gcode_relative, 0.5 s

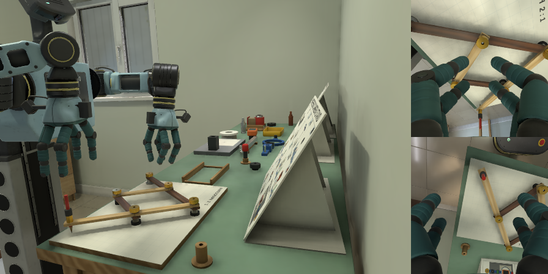R 336 -321 170, -4 0 -100, -8 100 0, 95, tips 19 -56 131, 19 55 131, -19 56 131, -19 -56 131. L 448 -102 116, -9 -15 -99, 82 -58 1, 26, tips 18 22 131, 19 -21 131, -19 -21 131, -19 21 131. Base. Camera 743 -838 326, -22 96 -20, 98 21 -5

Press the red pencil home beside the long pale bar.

T1 G91 G1 X4.6 Y-5.5 Z15.8 A0.0 B0.0 C0.0 S111.7
T1 M100 (thumb) 0.0 -7.9 0.0
T1 M100 (index) 0.0 7.2 0.0
T1 M100 (middle) 0.0 6.8 0.0
T1 M100 (ring) 0.0 -6.8 0.0
T2 G91 G1 X-18.8 Y49.5 Z47.7 A0.0 B0.0 C0.0 S64.5
T2 M100 (thumb) 0.0 22.5 0.1
T2 M100 (index) 0.0 -23.3 0.1
T2 M100 (middle) 0.0 -22.4 0.2
T2 M100 (ring) 0.0 21.9 0.2
